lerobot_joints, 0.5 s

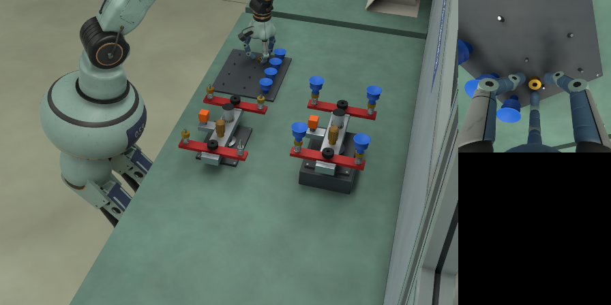R joints -41 27 101 -9 45 -73, 358 331 27, 0 0 -100, -51 86 0, 36, tips 0 -26 146, 22 13 147, -22 13 147. Torso joints 230. Base. Camera 808 -1449 1230, -23 71 -66, 96 30 -1
{"j1.pos": -41.4, "j2.pos": 27.4, "j3.pos": 100.9, "j4.pos": -9.2, "j5.pos": 44.9, "j6.pos": -72.9, "grip.pos": 25, "thumb_x.pos": 0.0, "thumb_y.pos": -25.8, "thumb_z.pos": 146.4, "index_x.pos": 22.1, "index_y.pos": 12.9, "index_z.pos": 146.8, "middle_x.pos": -22.4, "middle_y.pos": 13.2, "middle_z.pos": 146.7, "t1.pos": 230.0, "forward.pos": 0.0, "left.pos": 0.0, "turn_left.pos": 0.0}

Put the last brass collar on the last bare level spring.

{"j1.pos": -41.3, "j2.pos": 27.6, "j3.pos": 101.1, "j4.pos": -9.3, "j5.pos": 44.4, "j6.pos": -72.8, "grip.pos": 18, "thumb_x.pos": 0.0, "thumb_y.pos": -20.8, "thumb_z.pos": 146.4, "index_x.pos": 17.1, "index_y.pos": 9.9, "index_z.pos": 146.8, "middle_x.pos": -18.4, "middle_y.pos": 10.2, "middle_z.pos": 146.7, "t1.pos": 230.0, "forward.pos": 0.0, "left.pos": 0.0, "turn_left.pos": 0.0}
